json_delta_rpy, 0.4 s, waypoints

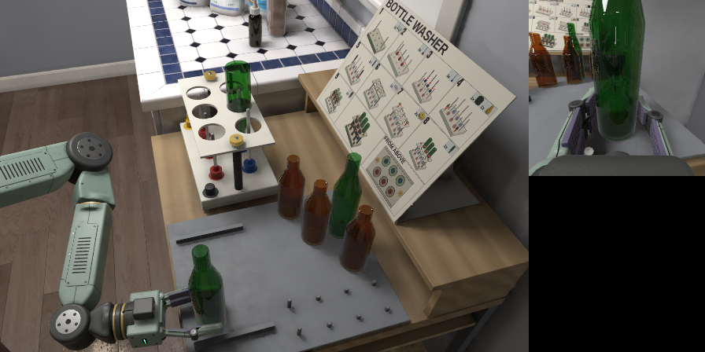R 714 -196 842, 99 -15 -1, -15 -99 0, 57. Base. Camera 689 -602 1582, 21 68 -70, 96 -28 1

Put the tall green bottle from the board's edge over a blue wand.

{"arm": {"position": {"x": 1.2, "y": 0.7, "z": 25.0}, "rotation": {"roll": -0.2, "pitch": 0.7, "yaw": -0.1}, "grip": 0.39}, "base": {"forward": 0.6, "left": -0.1, "turn_left": 0.0}}
